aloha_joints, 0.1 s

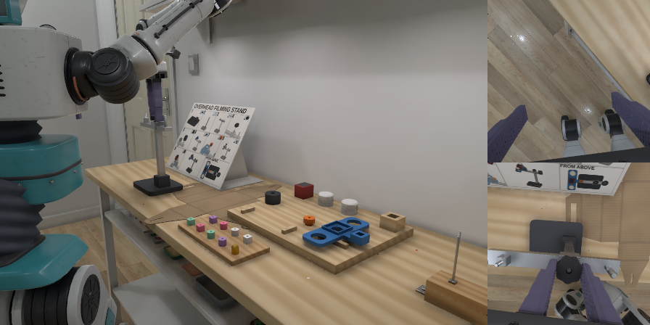R joints -32 136 41 109 125 -78 105, 408 -257 247, 0 -2 -100, -88 -48 1, 36. L joints 90 17 -64 78 84 -115 59, 508 92 247, 0 0 -100, 0 -100 0, 128. Torso joints 305. Base. Camera -729 -469 359, 97 -5 -23, -6 -100 -1
[1.575, 0.300, -1.122, 1.354, 1.471, -2.011, 1.033, 1.00, -0.559, 2.377, 0.719, 1.911, 2.188, -1.369, 1.839, 0.28, 0.305, 0.000, 0.000, 0.000]

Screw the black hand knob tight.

[1.575, 0.300, -1.122, 1.351, 1.471, -2.011, 1.031, 1.00, -0.561, 2.372, 0.714, 1.910, 2.189, -1.361, 1.850, 0.43, 0.305, 0.000, 0.000, 0.000]
